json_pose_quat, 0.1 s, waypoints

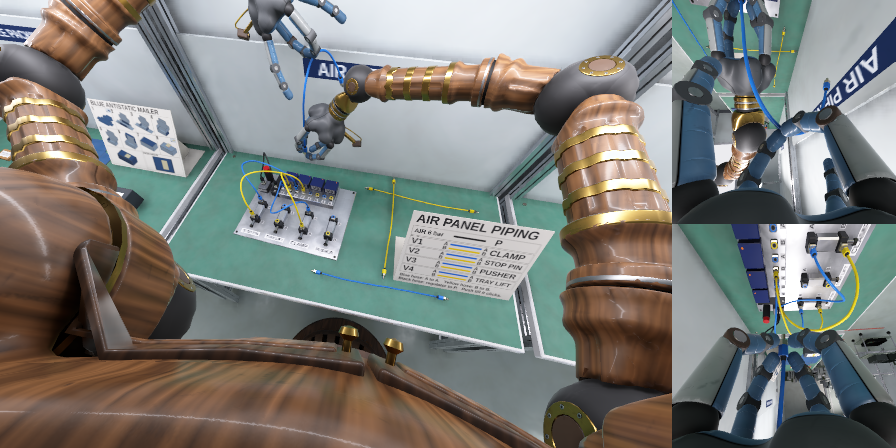R 677 273 323, -3 57 -82, -68 59 43, 24, tips 0 -22 179, 21 0 179, 0 21 179, -22 0 179. L 749 249 574, 15 -62 -77, 64 66 -40, 0, tips 0 8 163, 115 1 177, -1 -9 164, -116 0 177. Base. Camera 104 21 872, 49 13 -86, 25 -97 0
{"right": {"position": [0.677, 0.273, 0.323], "rotation": [0.097, -0.353, 0.886, 0.283], "gripper": 0.024, "thumb": [0.000, -0.022, 0.179], "index": [0.021, 0.000, 0.179], "middle": [0.000, 0.021, 0.179], "ring": [-0.022, 0.000, 0.179]}, "left": {"position": [0.749, 0.249, 0.574], "rotation": [0.182, 0.300, 0.892, -0.285], "gripper": 0.000, "thumb": [0.000, 0.008, 0.163], "index": [0.115, 0.001, 0.177], "middle": [-0.001, -0.009, 0.164], "ring": [-0.116, 0.000, 0.177]}, "base": [0.000, 0.000, 0.000]}

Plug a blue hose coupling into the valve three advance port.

{"right": {"position": [0.677, 0.272, 0.324], "rotation": [0.097, -0.355, 0.884, 0.289], "gripper": 0.011, "thumb": [0.000, -0.016, 0.178], "index": [0.014, 0.000, 0.178], "middle": [0.000, 0.013, 0.179], "ring": [-0.014, 0.000, 0.179]}, "left": {"position": [0.749, 0.250, 0.574], "gripper": 0.001, "thumb": [0.000, -0.010, 0.147], "index": [0.116, 0.000, 0.177], "middle": [0.000, 0.018, 0.138]}}
